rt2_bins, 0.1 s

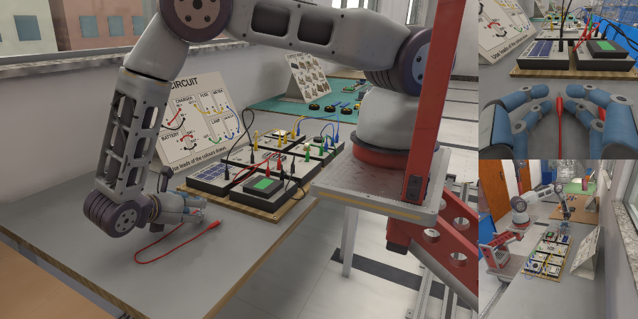R 634 202 30, 4 -91 -41, -100 -5 1, 22, tips 18 -20 130, 18 18 128, -18 18 147, -18 -18 147. Base. Camera 131 768 451, 50 -78 -37, -84 -54 -1

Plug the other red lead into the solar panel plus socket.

0 128 128 127 128 128 128 210 128 128 128 128 128 128 128 128 128 128 128 128 128 128 128
